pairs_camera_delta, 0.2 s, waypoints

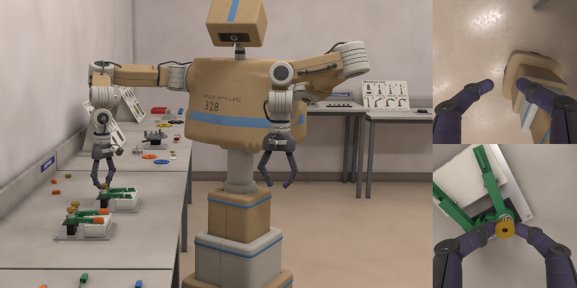R -392 139 1899, -1 98 19, -51 16 -84, 20, tips 0 -18 146, 0 18 147. L 176 111 1564, -1 98 20, -95 -7 32, 27, tips 0 22 146, 0 -22 146. Base. Camera 602, 1 -98 -20

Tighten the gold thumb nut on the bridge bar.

R: position x=-1 y=+0 z=+0 rotation rx=-0.1 ry=+12.8 rz=+2.5 grip=-15 thumb thumb_x=+0 thumb_y=+5 thumb_z=-2 index index_x=+0 index_y=-9 index_z=-3 | L: position x=+0 y=+0 z=+0 grip=+1 thumb thumb_x=+0 thumb_y=+1 thumb_z=+0 index index_x=+0 index_y=+0 index_z=+0 | base forward=+0 left=+0 turn_left=+0.0
